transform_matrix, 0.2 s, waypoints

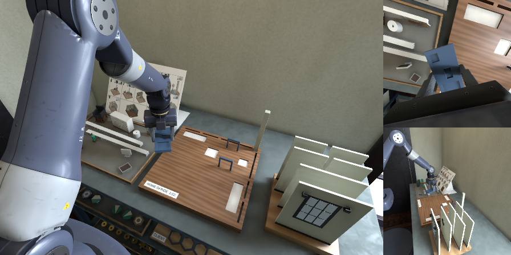R 547 46 126, 0 1 -100, 49 -87 -1, 60. Base. Camera 61 -262 660, 71 28 -65, 37 -93 1
matrix: 0.874 0.486 -0.002 0.547 0.486 -0.874 0.006 0.046 0.001 -0.007 -1.000 0.126; gripper: 0.060
base: 0.000 0.000 0.000

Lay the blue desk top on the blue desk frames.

matrix: 0.933 0.360 0.001 0.561 0.360 -0.933 -0.002 0.007 0.000 0.002 -1.000 0.128; gripper: 0.054
